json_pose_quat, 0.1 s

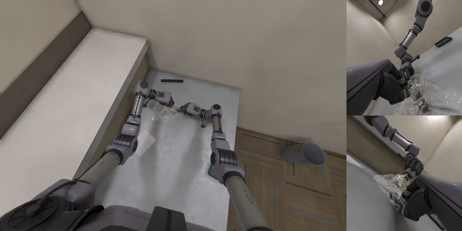R 556 16 28, 13 65 -74, 15 73 67, 8, tips 15 34 124, 21 56 126, 5 58 125, -11 40 66, -27 38 60. L 548 98 98, 3 -44 -90, -4 90 -44, 0, tips 15 -36 124, 21 -49 125, 5 -46 125, -12 -43 56, -28 -40 51. Base. Camera 215 12 810, 35 8 -93, 21 -98 0
{"right": {"position": [0.556, 0.016, 0.028], "rotation": [0.036, 0.093, 0.929, 0.356], "gripper": 0.008, "thumb": [0.015, 0.034, 0.124], "index": [0.021, 0.056, 0.126], "middle": [0.005, 0.058, 0.125], "ring": [-0.011, 0.040, 0.066], "little": [-0.027, 0.038, 0.060]}, "left": {"position": [0.548, 0.098, 0.098], "rotation": [0.008, -0.023, 0.974, -0.224], "gripper": 0.000, "thumb": [0.015, -0.036, 0.124], "index": [0.021, -0.049, 0.125], "middle": [0.005, -0.046, 0.125], "ring": [-0.012, -0.043, 0.056], "little": [-0.028, -0.040, 0.051]}, "base": [0.000, 0.000, 0.000]}

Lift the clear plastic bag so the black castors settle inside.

{"right": {"gripper": 0.000, "thumb": [0.015, 0.038, 0.124], "index": [0.020, 0.050, 0.126], "middle": [0.005, 0.053, 0.125], "ring": [-0.012, 0.040, 0.065], "little": [-0.027, 0.038, 0.059]}, "left": {"thumb": [0.017, -0.054, 0.118], "index": [0.020, -0.039, 0.121], "middle": [0.005, -0.039, 0.121], "little": [-0.027, -0.039, 0.051]}}
